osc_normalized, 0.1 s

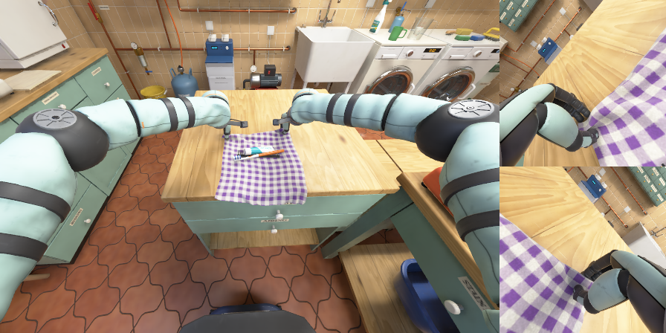R 737 -172 830, 3 0 -100, 100 0 3, 0, tips 15 39 98, 17 48 102, 4 54 103. L 726 50 832, 3 0 -100, -100 0 -3, 21, tips 13 -25 103, 18 -57 105, 3 -59 105. Base. Head -3 34. Camera 219 -5 1245, 64 -4 -76, -5 -100 1

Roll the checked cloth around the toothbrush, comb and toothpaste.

[-0.010, 0.005, 0.001, 0.000, 0.000, 0.000, 1.00, -0.003, -0.002, 0.014, -0.001, -0.009, 0.002, 0.000, -0.007, -0.001, -0.004, 0.000, 0.001, 0.000, 0.000, 0.000, 0.57, 0.000, 0.000, 0.000, 0.000, 0.008, -0.003, 0.000, 0.006, -0.005, 0.000, 0.000, 0.000, 0.000, 0.000]
